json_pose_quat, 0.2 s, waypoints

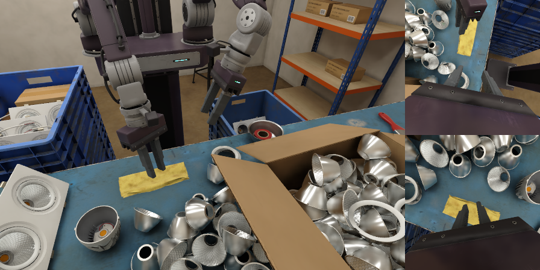R 552 -78 73, 21 9 -97, 58 -81 5, 24. L 470 99 164, 1 -43 -90, -100 0 -1, 54. Camera 972 -69 512, -75 22 -63, 29 96 -1
{"right": {"position": [0.552, -0.078, 0.073], "rotation": [0.011, -0.945, -0.306, -0.116], "gripper": 0.024}, "left": {"position": [0.470, 0.099, 0.164], "rotation": [0.151, 0.689, -0.691, 0.157], "gripper": 0.054}}

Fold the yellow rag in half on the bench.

{"right": {"position": [0.547, -0.056, 0.067], "rotation": [0.001, -0.967, -0.223, -0.122]}, "left": {"position": [0.463, 0.120, 0.177], "rotation": [0.166, 0.687, -0.687, 0.167], "gripper": 0.094}}
